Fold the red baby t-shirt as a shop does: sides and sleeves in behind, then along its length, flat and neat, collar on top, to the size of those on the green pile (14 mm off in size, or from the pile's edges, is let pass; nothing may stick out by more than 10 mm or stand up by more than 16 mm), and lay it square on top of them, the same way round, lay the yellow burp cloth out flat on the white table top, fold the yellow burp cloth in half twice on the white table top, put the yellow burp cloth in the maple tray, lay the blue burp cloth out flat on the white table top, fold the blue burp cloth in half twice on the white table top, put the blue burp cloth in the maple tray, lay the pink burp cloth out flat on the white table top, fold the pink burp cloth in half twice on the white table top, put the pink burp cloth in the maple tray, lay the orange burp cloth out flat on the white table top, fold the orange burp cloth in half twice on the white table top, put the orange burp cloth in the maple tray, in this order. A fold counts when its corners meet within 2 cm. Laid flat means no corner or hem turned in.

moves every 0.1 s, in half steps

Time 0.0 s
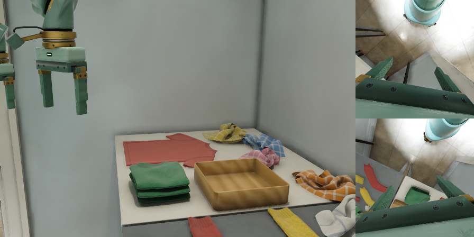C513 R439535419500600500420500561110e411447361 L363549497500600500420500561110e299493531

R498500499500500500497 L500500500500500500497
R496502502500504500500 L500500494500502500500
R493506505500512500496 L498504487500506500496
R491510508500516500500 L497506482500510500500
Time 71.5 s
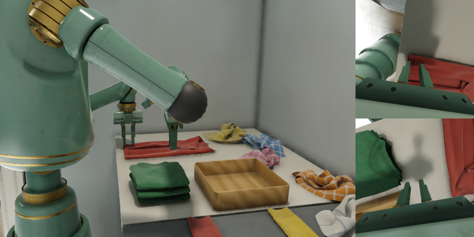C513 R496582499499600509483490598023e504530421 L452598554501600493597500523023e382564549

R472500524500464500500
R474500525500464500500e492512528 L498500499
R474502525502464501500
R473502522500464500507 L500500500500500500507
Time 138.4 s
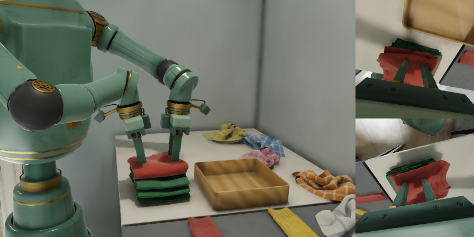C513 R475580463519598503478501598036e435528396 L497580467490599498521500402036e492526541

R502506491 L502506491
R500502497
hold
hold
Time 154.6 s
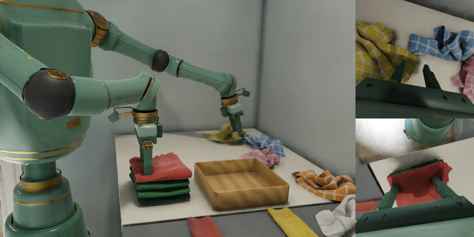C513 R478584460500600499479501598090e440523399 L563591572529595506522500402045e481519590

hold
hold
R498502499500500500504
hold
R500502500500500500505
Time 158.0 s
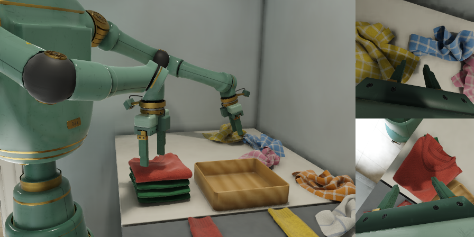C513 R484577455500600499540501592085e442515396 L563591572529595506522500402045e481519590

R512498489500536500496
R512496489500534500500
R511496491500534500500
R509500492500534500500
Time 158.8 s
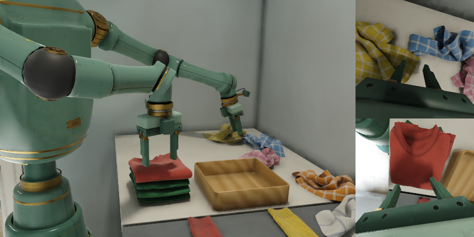C513 R488577451500600500581500559077e443513396 L563591572529595506522500402045e481519590

R504506495498528499500
R503506497498526499500
R503506497500526500500
R503508497500524500500
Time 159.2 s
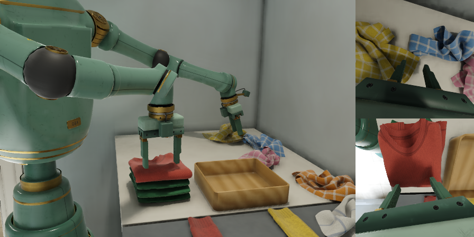C513 R489578450500600500592500540077e443513396 L563591572529595506522500402045e481519590

R503508497500522500493
R503504500500518500500
R503504500500516500500
hold
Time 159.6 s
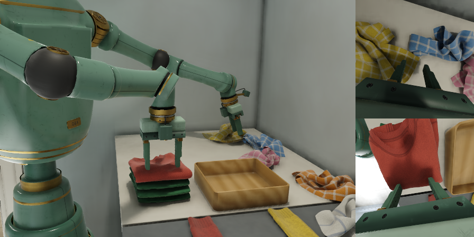C513 R490580450500600499597500523070e443513397 L563591572529595506522500402045e481519590

hold
hold
R498506499
R498520499
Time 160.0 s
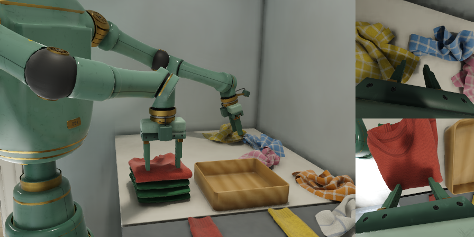C513 R490581450500600500598500522070e443513397 L563591572529595506522500402045e481519590

R500524500
R499514502
R497506500
hold
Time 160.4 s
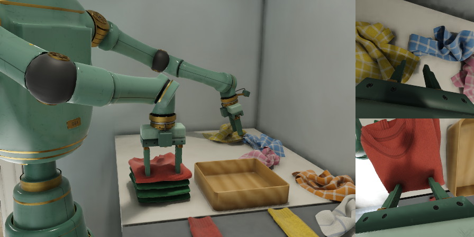C513 R490584450500600499597500522070e443515397 L563591572529595506522500402045e481519590

R500502500
hold
hold
hold
R497502500
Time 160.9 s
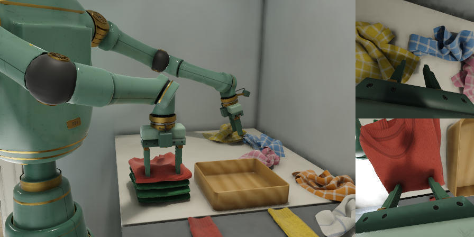C513 R490585450500600499597500522070e443516397 L563591572529595506522500402045e481519590

hold
hold
R500500500
R500502500
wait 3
R498502499500502500500
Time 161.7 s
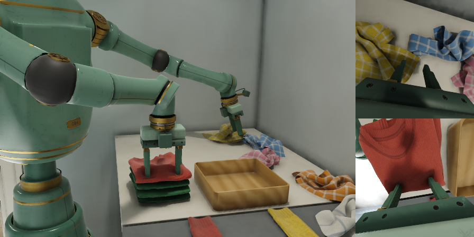C513 R490585450500600499598501522070e443516398 L563591572529595506522500402045e481519590

R500502497
R501502496
R501500496500502500500
R501500493
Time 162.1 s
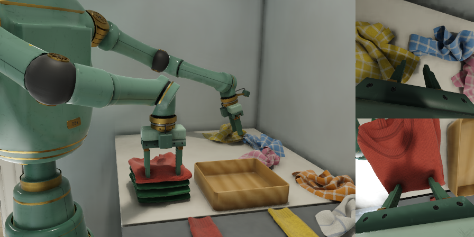C513 R491585449499600500598501521070e443516397 L563591573529595506522500402045e481519590

R501502490501504498500
R501502493
R501502493500502500500
R501502493
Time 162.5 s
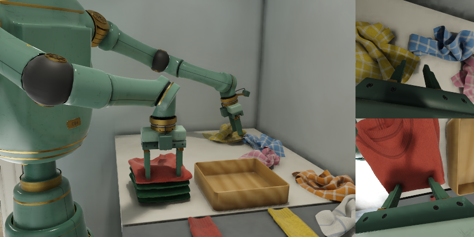C513 R491585448500600500598500519070e442516396 L563591573529595506522500402045e481519590

R500500494498502499500
R501500496
hold
hold
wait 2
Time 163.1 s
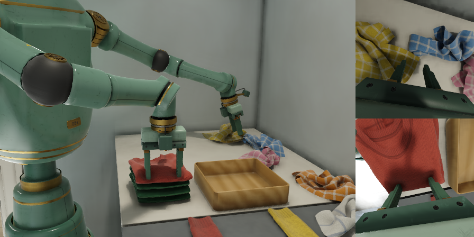C513 R491585447500600500598500518070e442516396 L563591573529595506522500402045e481519590

R500490500
R500478500500498500500
R499472502500496500500
R496474505502496501500
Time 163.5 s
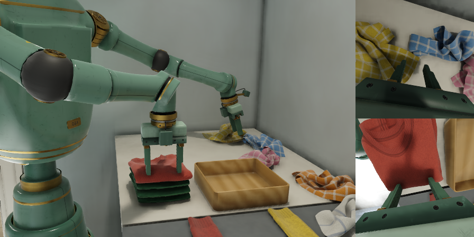C513 R491582447500600500598500519070e442513395 L564591572529595506522500402045e481519590

R495480509502496501500
R493488515500494500500
R488496527500494500500
R483498535500496500500
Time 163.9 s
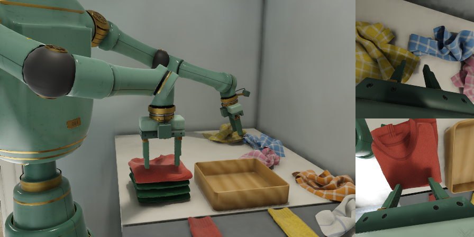C513 R490579450500600500597500523070e443512396 L563591572529595506522500402045e481519590

R482498537500496500500
R484498534500494500500
R487502525
R491506516500498500500
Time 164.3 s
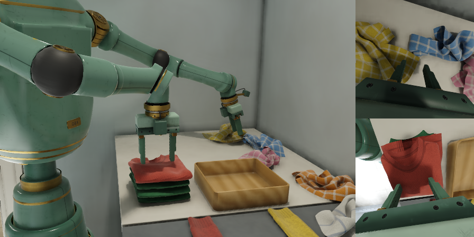C513 R486579458500600500596500527070e445512399 L563591573529595506522500402045e481519590

R495510509
R498512506
R497506503
hold
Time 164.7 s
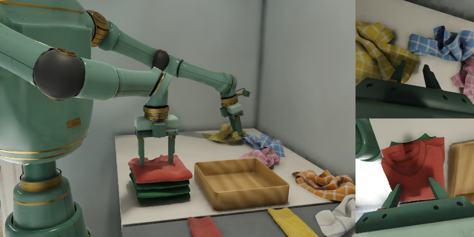C513 R486581459500600500596500527070e445514401 L563591572529595506522500402045e481519590

hold
R500500500
R500502500
R500512500
R498522499
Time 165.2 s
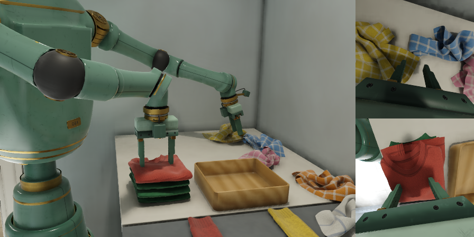C513 R486582459500600500596500527070e445514401 L563591572529595506522500402045e481519590

R497516500
R499506502
hold
hold
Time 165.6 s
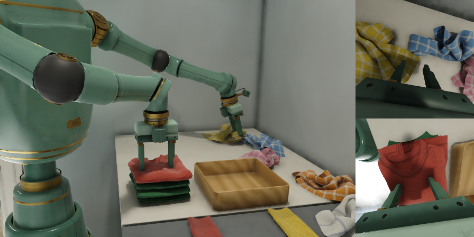C513 R486584459500600500596500527070e445516401 L563591572529595506522500402045e481519590

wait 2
R499498502
R499498504500502500500
R500500506
R499502507500504500500
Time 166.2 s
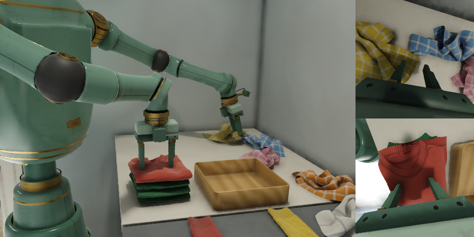C513 R486584460500600500596500526070e445516402 L563591572529595506522500402045e481519590

R499500507
R499498507500504500500
R501500508
R499500510500504500500
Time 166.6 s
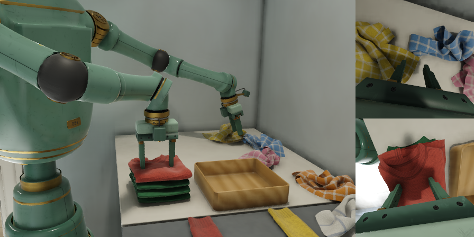C513 R486584462499600500597501523070e446516403 L563591572529595506522500402045e481519590

R499500510500504500500
R499498510500504500500
R499500510501504498500
R501500508501504498500
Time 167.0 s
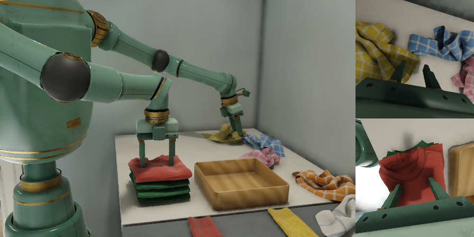C513 R486584464500600500598500520070e446516405 L563591572529595506522500402045e481519590

R499500507500504500500
R499500507
R499500507500502500500
R499498507500504500500
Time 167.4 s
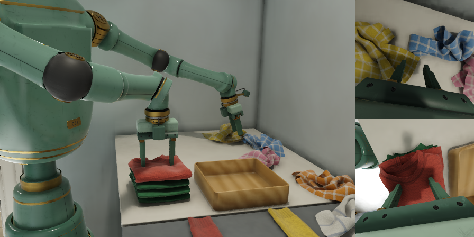C513 R486585466500600500598501518070e447516406 L563591572529595506522500402045e481519590

R499498507
R500500506
hold
hold
hold
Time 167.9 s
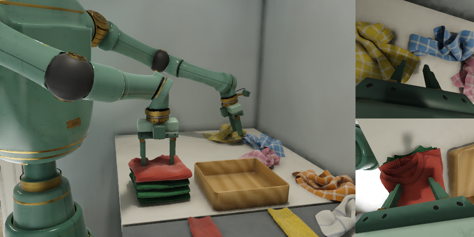C513 R486585467500600500599501517070e447516407 L563591572529595506522500402045e481519590

R500490500e508478496
R500480500e514458496
R500474500e514452496
R497470500e513452498
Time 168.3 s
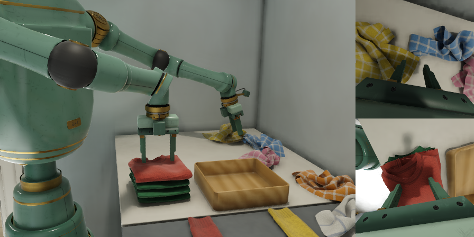C513 R486581467500600500599500517070e450508407 L564591573529595506522500402045e481519590

R497474500e508458499
R500478500e507466501
R499488502e503482500
hold
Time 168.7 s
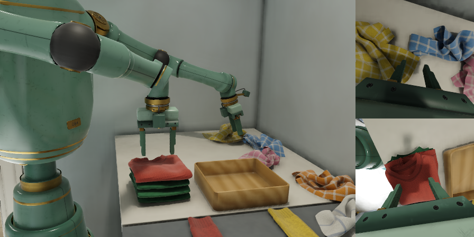C513 R486577467500600500599500517070e451501407 L563591572529595506522500402045e481519590

R498498499500502500500
hold
hold
R501504496500492500500
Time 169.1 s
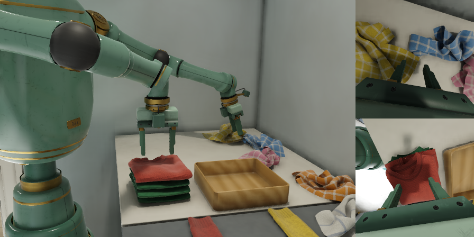C513 R486577467500600500599500516070e451501407 L563591572529595506522500402045e481519590

R502508488500484500500
R501510483500482500500
R500510482500480500500
R500510482500480500500
